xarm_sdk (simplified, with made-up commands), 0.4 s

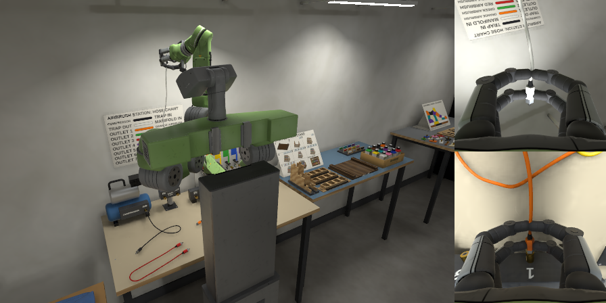R 600 -210 46, -1 0 -100, -1 100 0, 0, tips 19 -6 130, 18 4 130, -18 11 130, -18 -13 131. L 494 17 886, 86 34 -38, -21 92 34, 0, tips 18 9 132, 18 -6 131, -18 -11 129, -18 11 129. Base. Camera -754 381 982, 81 -43 -39, -48 -88 -3
right.set_servo_cartesian([600.4, -209.9, 45.9, 179.8, -0.7, -179.7])
right.set_gripper_position(0)
right.move_thumb(18.7, -5.8, 130.4)
right.move_index(18.4, 3.9, 129.7)
right.move_middle(-18.4, 11.3, 129.5)
right.move_ring(-18.4, -12.7, 130.6)
left.set_servo_cartesian([494.0, 17.1, 886.1, 138.3, 59.1, 155.7])
left.set_gripper_position(0)
left.move_thumb(18.1, 8.5, 131.6)
left.move_index(18.4, -5.6, 131.1)
left.move_middle(-18.4, -11.3, 128.7)
left.move_ring(-18.4, 11.2, 128.9)
base.move(0.0, 0.0, 0.0)

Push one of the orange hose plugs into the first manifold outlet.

right.set_servo_cartesian([613.0, -210.5, 47.7, 179.9, -0.3, -179.6])
right.set_gripper_position(3)
right.move_thumb(18.5, 10.9, 117.0)
right.move_index(18.4, -21.6, 108.8)
right.move_middle(-18.4, -14.7, 110.6)
right.move_ring(-18.4, 14.2, 111.2)
left.set_servo_cartesian([495.4, 17.4, 885.8, 138.5, 59.1, 155.9])
left.move_thumb(18.8, -10.1, 116.0)
left.move_index(18.4, 21.3, 108.1)
left.move_middle(-18.4, 13.2, 111.8)
left.move_ring(-18.4, -13.6, 111.6)
base.move(-0.2, 0.0, 0.0)
